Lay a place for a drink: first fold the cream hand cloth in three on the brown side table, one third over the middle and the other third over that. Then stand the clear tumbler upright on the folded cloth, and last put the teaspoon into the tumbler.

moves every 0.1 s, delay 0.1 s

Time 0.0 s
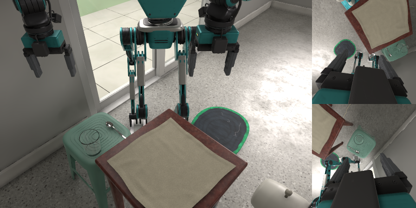C543 R425600391500600500400500496094e388554454 L539592380500600500400500496094e597538426

hold
R508504498499500500500 L509500501
R521510495498501500500 L523500501
R533515493497501500500 L537500501
R542520491496501500500 L545500502
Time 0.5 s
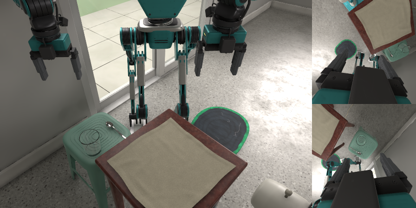C543 R433604389500600497400500497094e391557451 L549592380500600500400500496094e604538430

R547522489495501500500 L550500503
R548522489495502500500 L551500503e530497523
R547522489495502500500 L551500502
R547522489495501500500 L551500502
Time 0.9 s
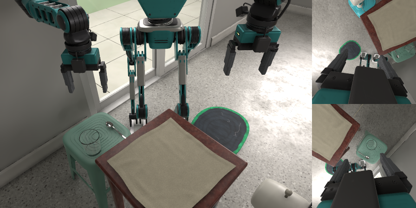C543 R454614384499600490400499500094e402565441 L571592381500600500400500496094e617538439

R547522489495501500500 L551501503
R547522489495502500500 L551500503
R548522489495502499500 L551500502
R548522490495501499500 L551500502e514496518
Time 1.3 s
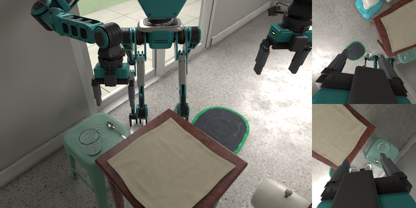C543 R472622379499599484400499502094e413570435 L591592382500600500400500496094e624538447

R547522490495501500500 L545500503
R547522489494501500500 L535499502
R547521489494501500500 L521500501
R547522489495501500500e546511496 L508500500
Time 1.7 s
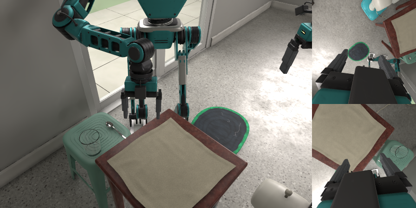C543 R493632375499597477400499504094e430575429 L608592383500600500400500496094e629538453

R544520490495501499500 L502500500
R540518491496501499500
R529513493497501500500
R518508495498501500500
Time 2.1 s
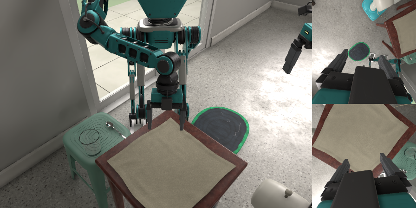C543 R513641370498596471400500505094e453579428 L610592383500600500400500496094e629538454

R508503497
hold
R500500500499500500500
hold
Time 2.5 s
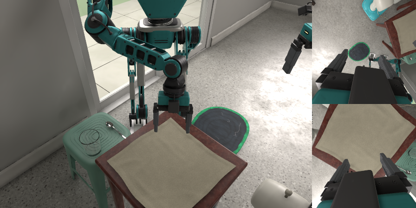C543 R515642369498595469400500506094e456579428 L610592383500600500400500496094e629538454

hold
R499503500 L500503500
R500509500e500510501 L500509500e500509500
R500514500e500516500 L500514500e500515500
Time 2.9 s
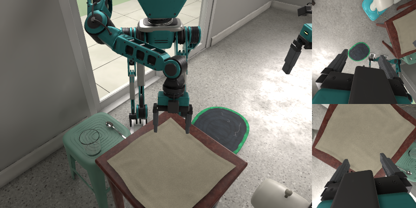C543 R515644369498595469400500506094e456580428 L609593383500600500400500496094e629539454

R500514500e499515500 L500514500e500515500
R500507499e499508501 L500507500
hold
R500500500
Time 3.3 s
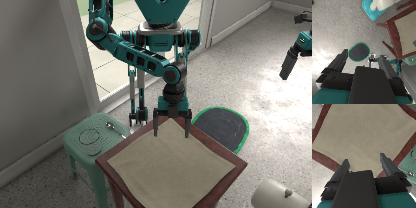C543 R515648369498595469400500506094e456585428 L609597383500600500400500496094e629543454

L500500500
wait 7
R500512500
R500524500
R500525501
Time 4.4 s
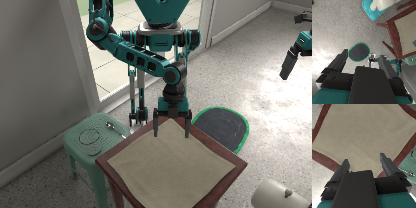C543 R515650369498595469400500506094e457585428 L609597383500600500400500496094e629543454

R500519501
R500515500
R500513500
R500507500
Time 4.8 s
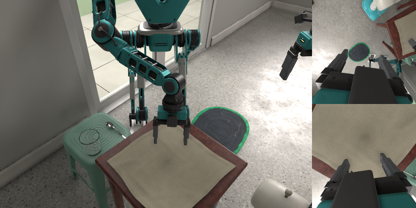C543 R515660369498595469400500506094e460587430 L609597383500600500400500496094e629543454

R500502500
hold
hold
R500502500
R500504500
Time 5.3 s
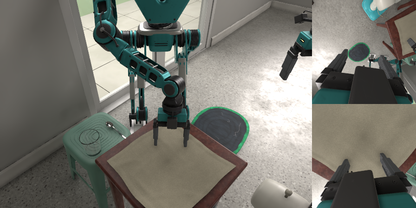C543 R515661369498595469400500506094e461588431 L609597383500600500400500496094e629543454

hold
hold
R500503506
R500503512
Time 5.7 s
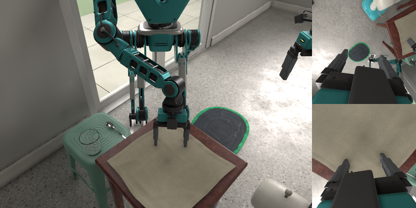C543 R515661370498595469400500506094e460588431 L609597383500600500400500496094e629543454

R500503517
R500503518501500500500
R500503518
R500502517e491500500
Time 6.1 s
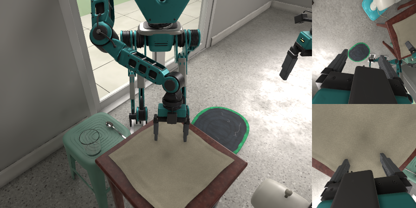C543 R515661377498595469400500506094e456590432 L609597383500600500400500496094e629543454

R500500511e493497497
R500495504
R500484501
R500474500
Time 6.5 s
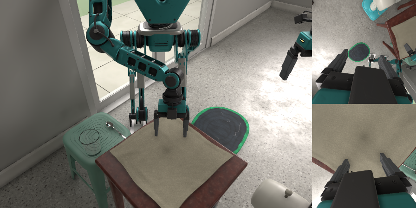C543 R515659380498595469400500506094e454589431 L609597383500600500400500496094e629543454

R500481499
R500494500 L500500500
hold
hold
R486498496502505499460
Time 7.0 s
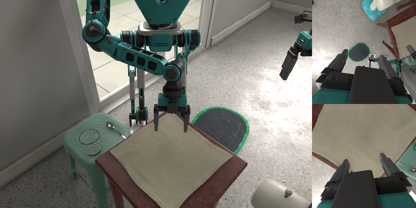C543 R515653380498595469400500506094e452587429 L609597383500600500400500496094e629543454

R471497491505512498460
R460496488506517497460
R455494487507519496460
R452494486508520496460e476497502
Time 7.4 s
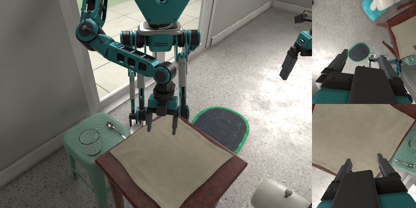C543 R502651376496597477403503525069e442585429 L610597383500600500400500496094e629543454

R452494486508521497460e479497503
R452495487508521497500
R453494486508520496500
R455494486508519497500
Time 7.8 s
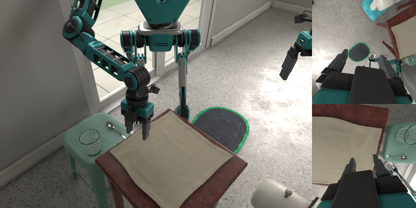C543 R481649370497599490416503555048e433583430 L609597383500600500400500496094e629543454

R459495487507518497500
R470496491505514498500
R481497495503508499500
R491499497501503500500
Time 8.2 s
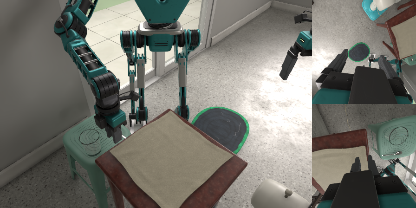C543 R466647366500600499431501572025e430581429 L609597383500600500400500496094e629543454

R498500499500501500500
R501500500
hold
hold
R501516500500501500500
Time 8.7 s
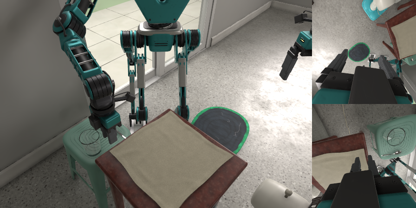C543 R464647365500600500433500574025e429580429 L609597383500600500400500496094e629543454

R501531499
R501532499500501500500
R501523499
R501518500
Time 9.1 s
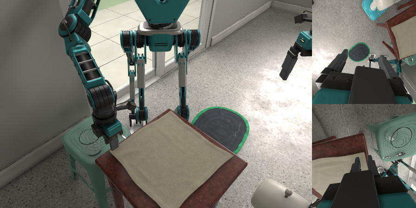C543 R464658365500600500434500575025e435583429 L609597383500600500400500496094e629543454

R500515500
R500509500
hold
hold
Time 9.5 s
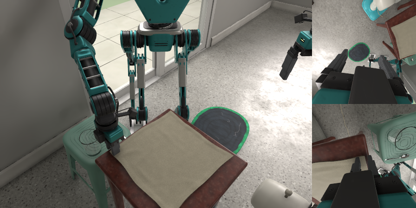C543 R464662365501600500434500575024e437584429 L609597383500600500400500496094e629543454

hold
R499503501500501501476
hold
hold
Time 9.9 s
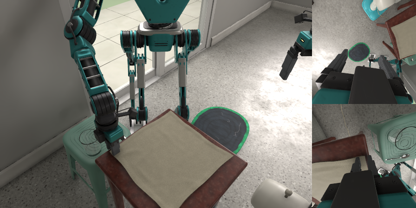C543 R464662364500600499434501576014e437584429 L609597383500600500400500496094e629543454

R498503501501500500500
hold
hold
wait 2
R501488497497500500500
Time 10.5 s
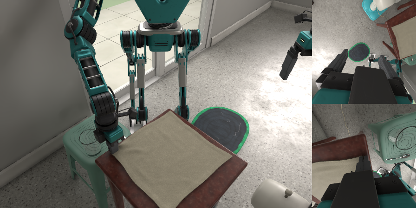C543 R464662364501600500434501575003e438584429 L609597383500600500400500496094e629543454

R505472491493500499500
R511463483489500498500e485495501
R516463478487500497500e492495500
R520471472485500496500
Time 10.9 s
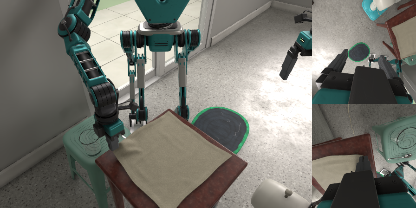C543 R468650359503599487434511575003e431582430 L609597383500600500400500496094e629543454

R525478467483499495500
R528490466482499495500
R527501467481500495500
R525515471481500496500
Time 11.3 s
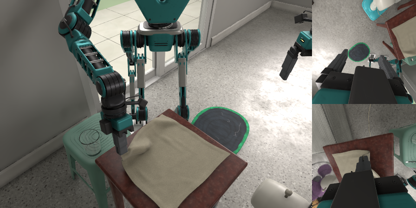C543 R479643345509592463435534568003e437581428 L609597383500600500400500496094e629543454

R523526476483500496500
R517531483486500496500
R511530489489500497500
R505519495
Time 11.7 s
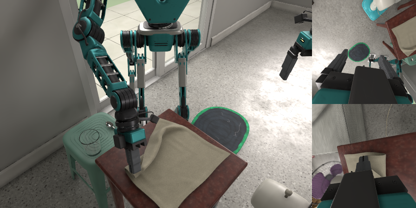C543 R487653335514581443438552559003e449586429 L609597383500600500400500496094e629543454

R501507499498500500500
hold
hold
R500501500
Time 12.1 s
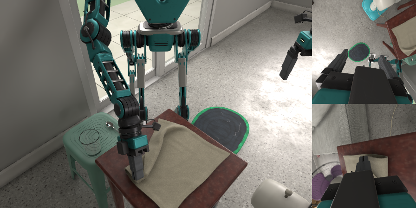C543 R488656334515579440438554557003e450586429 L609597383500600500400500496094e629543454

hold
R500500500500500500521
hold
hold
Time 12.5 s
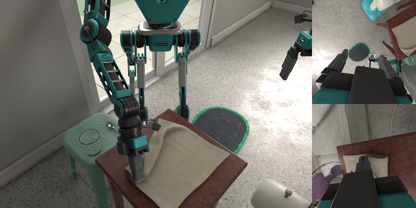C543 R488657335514579440438554557008e450586429 L609597383500600500400500496094e629543454

hold
hold
hold
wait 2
R502485501501499500505
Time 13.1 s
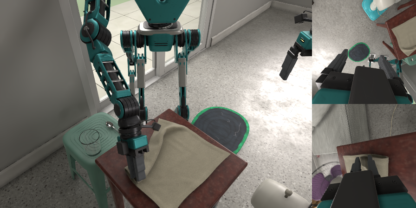C543 R488657335514579440438554557024e450586429 L609597383500600500400500496094e629543454

R505471505502499501500
R508475522507497503500
R511487543512495505500e477505506
R512496554514493506500
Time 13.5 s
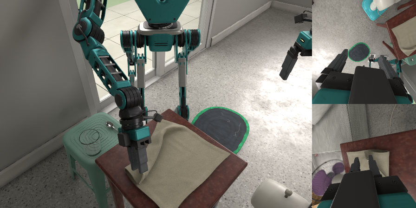C543 R491648341514583447435548558029e440586430 L609597383500600500400500496094e629543454

R513500558516493506500
R512501558516493506500
R512501559516493507500
R512501559517493507500
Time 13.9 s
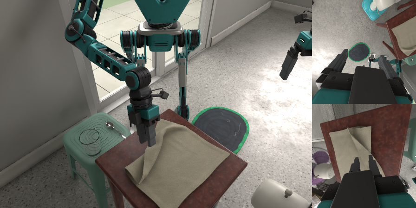C543 R496647366510594468425529560029e435588433 L609597383500600500400500496094e629543454

R512500558517494506500e503506504
R512500557516494506500
R511499552514494506500
R509499539511495504500
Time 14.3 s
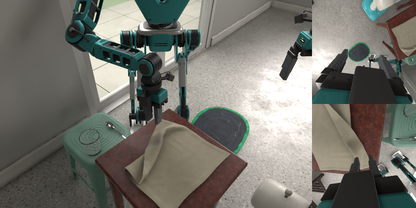C543 R501647391503600491418508556029e437590434 L609597383500600500400500496094e629543454

R505500524507497503500
R502501512
R501500504502499500500
hold
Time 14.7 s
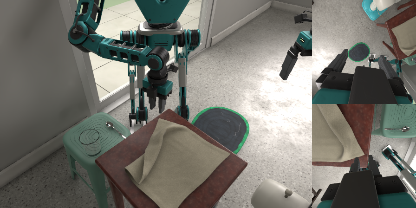C543 R503647400500600499415500553029e438590434 L609597383500600500400500496094e629543454

hold
hold
R502516500500504500500
R503531500500506500500
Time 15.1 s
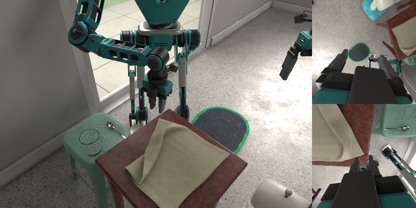C543 R503646400500600500415500553029e438590434 L609597383500600500400500496094e629543454

R503531500500505500500
R502524500499504500500
R501519500e506508507
R500515500
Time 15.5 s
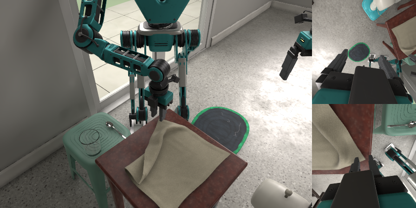C543 R504660400500600500420500560029e442595437 L609597383500600500400500496094e629543454

R500508500500500500500
R500503500
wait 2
R500503501500500500472
hold
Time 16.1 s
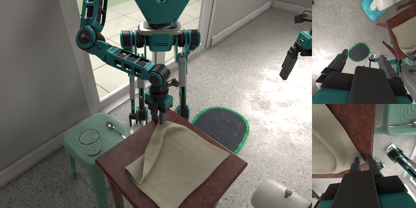C543 R505662400501600499420501560027e442595438 L609597383500600500400500496094e629543454

hold
hold
hold
R498503501
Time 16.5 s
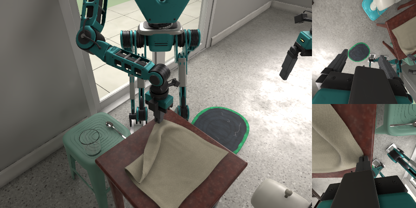C543 R505662400501600499420501560003e442595438 L609597383500600500400500496094e629543454

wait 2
R502487498500499500500
R508472495498498499500
R517464491497497498500
R523465488496495497500
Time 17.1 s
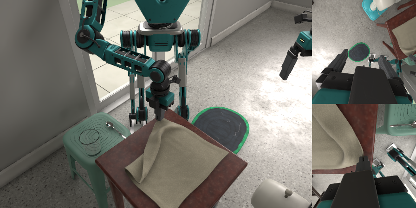C543 R506656399502600498419503559003e442594436 L609597383500600500400500496094e629543454

R530471484495494496500
R535480482494495496500
R538492480494495496500
R539503479493494495500e533497498
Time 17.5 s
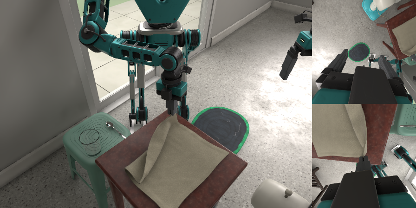C543 R521643391508599490415512551003e453587430 L609597383500600500400500496094e629543454

R536516482493494495500
R530527487494495496500
R523531491495496497500
R516530496496496497500
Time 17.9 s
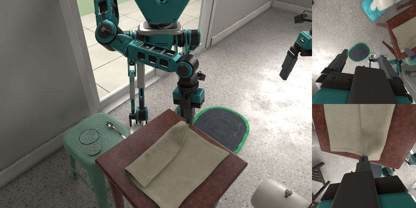C543 R536651384514597483412521543003e467588432 L609597383500600500400500496094e629543454

R508519499
hold
R500501500
hold
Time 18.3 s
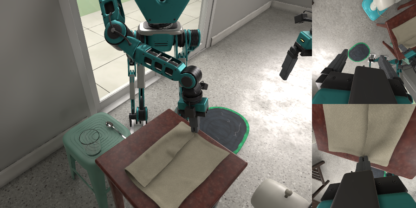C543 R539658383517597480411524540003e470588433 L609597383500600500400500496094e629543454

R500501500500500500521
hold
hold
hold
hold
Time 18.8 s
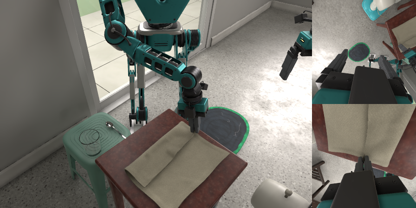C543 R539658383517597480411524540016e470589433 L609597383500600500400500496094e629543454

hold
hold
hold
R501487498500500500540
R499474495499498501540
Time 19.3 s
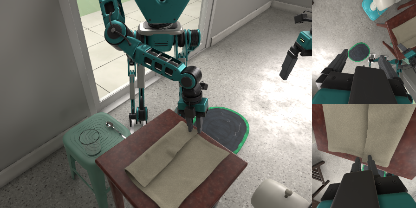C543 R539658383517597481411523540024e469588433 L609597383500600500400500496094e629543454

R490475488497491503540
R479484481496483505540
R472492478495479507540
R470497477494478508540
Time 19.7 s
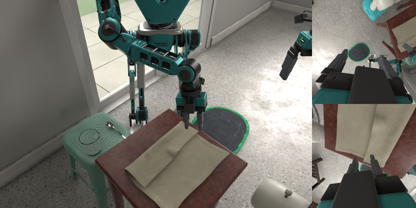C543 R533648377515596478405520522047e462583428 L609597383500600500400500496094e629543454

R469500477494477507540e483495494
R469500477494477507534e483496496
R469499477494478508500
R471499478494479507500
